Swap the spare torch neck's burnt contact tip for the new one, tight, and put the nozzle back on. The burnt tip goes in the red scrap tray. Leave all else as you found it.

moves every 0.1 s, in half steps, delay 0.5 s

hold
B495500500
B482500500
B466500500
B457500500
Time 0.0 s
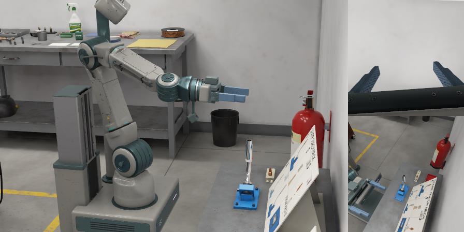C519 R554619638597508477522512597110e435599712

B458500500
B469500500
B485500500
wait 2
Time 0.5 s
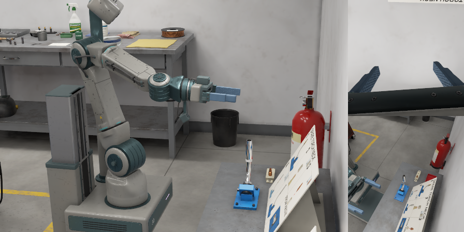C519 R545619640597508477522512597110e428599714

hold
hold
hold
hold
hold
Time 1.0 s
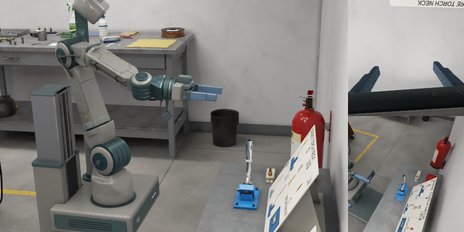C519 R534619643597508477522512597110e415599717

R500496500
R500488500e500488500
R500474500e500472500
R500462500e500460500
R500452500e500458500
R500446500e498458500
R500452500e498458500
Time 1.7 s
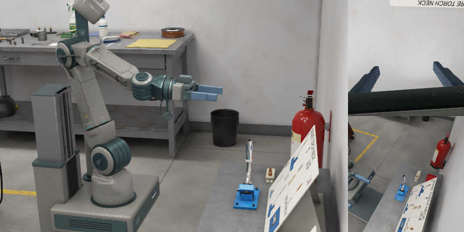C519 R534619643597508477522512597110e415599717

R500458500e500458500
R500460500e500458500
R500458500e500458500
R500458500e500458500
R500458500e500458500
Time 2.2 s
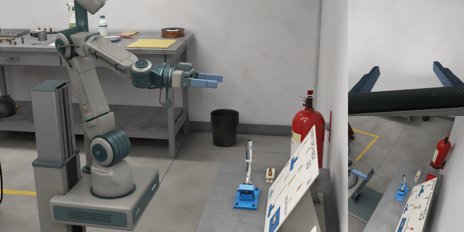C519 R534608643597508477522512597110e415589717

R500458500e500458500
R500458500e500458500
R500460500e500458500
R500460500e500458500
R500466500e502458500
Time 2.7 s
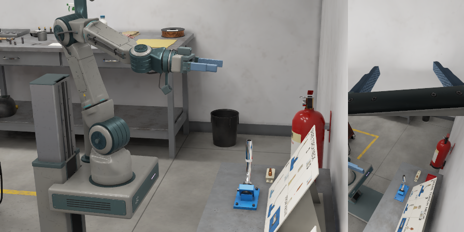C519 R534595643597508477522512597110e415576717

R500476500e502462500
R500490500
hold
hold
hold
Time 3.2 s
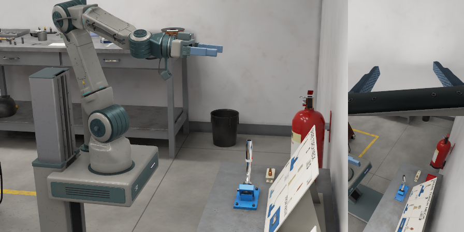C519 R534585643597508477522512597110e415567717

hold
hold
R502504502498500502500
R511520506493498509500
R520542513485494519500
